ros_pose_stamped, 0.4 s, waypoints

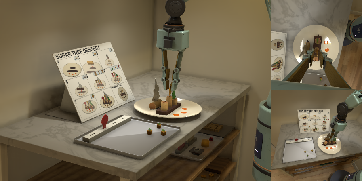R 543 13 124, 0 0 -100, -91 42 0, 22. Base. Camera 583 1933 608, 6 -96 -26, -100 -7 4
pose: {position: {x: 0.5432, y: 0.0126, z: 0.1240}, orientation: {x: -0.540, y: 0.842, z: -0.001, w: 0.000}}
gripper: {position: 0.0218}
base: {forward: 0.0000, left: 0.0000, turn_left: 0.000}

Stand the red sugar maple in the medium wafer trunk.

pose: {position: {x: 0.5435, y: 0.0137, z: 0.1619}, orientation: {x: -0.540, y: 0.842, z: -0.001, w: 0.000}}
base: {forward: -0.0002, left: 0.0000, turn_left: 0.000}
